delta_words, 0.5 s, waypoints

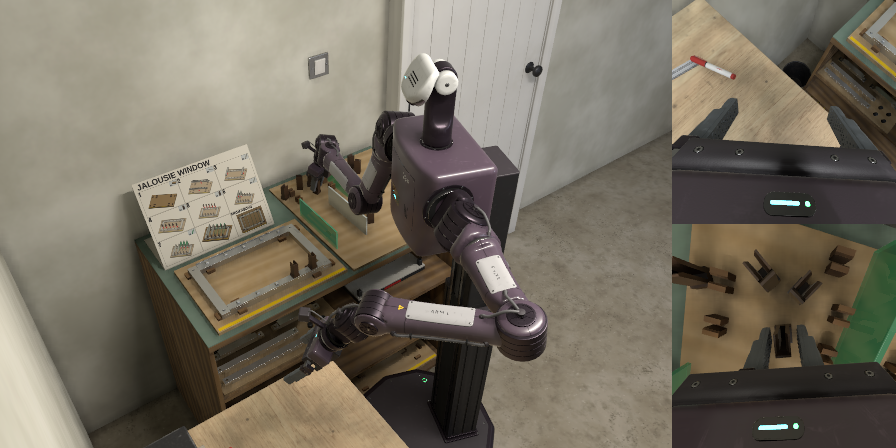R -102 1382 1941, -21 97 15, 57 0 82, 30. L -111 1159 936, -62 77 17, 27 0 96, 110. Base. Camera 1425, -1 63 78, 100 2 0

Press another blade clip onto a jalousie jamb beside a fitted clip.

R down 2 tipaway 0 close 30 L away 1 tipaway 0 B500500500
